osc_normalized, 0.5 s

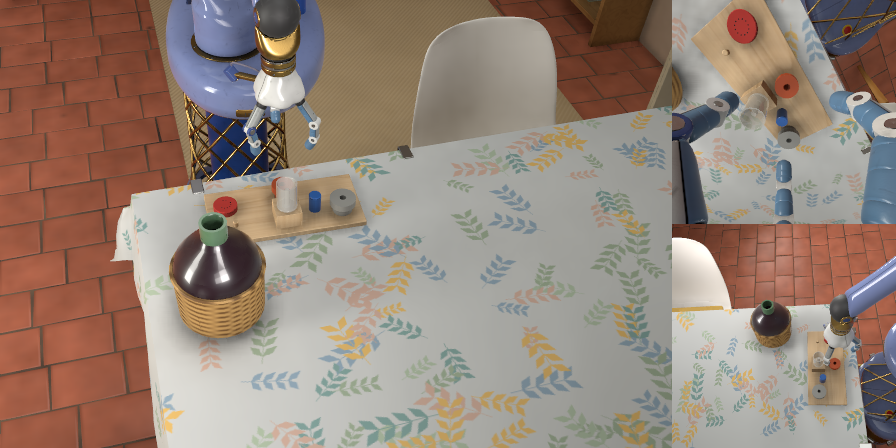R 400 89 173, 0 0 -100, -57 82 0, 95, tips 0 -55 147, 48 27 147, -48 28 146. Camera 1500 37 1084, -69 10 -72, 11 99 3

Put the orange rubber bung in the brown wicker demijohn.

[-0.017, 0.011, -0.246, -0.004, -0.011, 0.000, -0.11, 0.000, 0.023, 0.000, -0.030, -0.010, 0.000, 0.033, -0.011, 0.000]
